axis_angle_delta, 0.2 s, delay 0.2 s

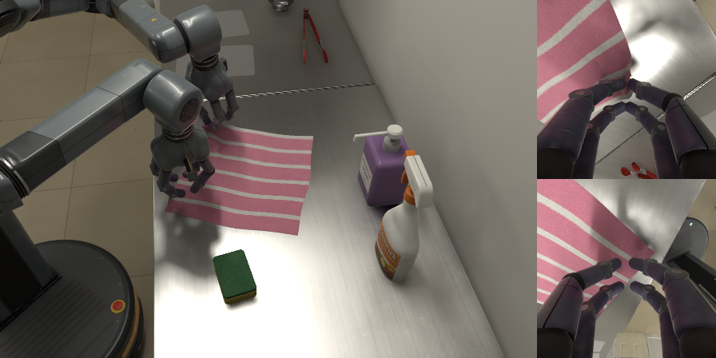R 469 312 960, -14 6 -99, -48 -88 2, 10, tips 22 -16 176, 22 13 176, -22 15 175, -22 -13 176. L 392 513 960, -2 11 -99, -99 13 3, 0, tips 22 9 177, 22 -10 177, -22 -8 177, -22 6 177. Camera 1036 -144 1791, -39 52 -76, 80 59 0

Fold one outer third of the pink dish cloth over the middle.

right position: -0.6 -0.6 0.3; rotation: 0.08 -0.12 0.99 4.4; gripper: 5.3; thumb: 0.0 -2.1 0.0; index: 0.0 2.3 0.0; middle: 0.0 2.2 0.0; ring: 0.0 -2.3 0.0
left position: 0.0 0.0 0.0; gripper: 0.0; thumb: 0.0 -1.5 -0.7; index: 0.0 1.9 -0.9; middle: 0.0 1.8 -0.9; ring: 0.0 -2.0 -1.0
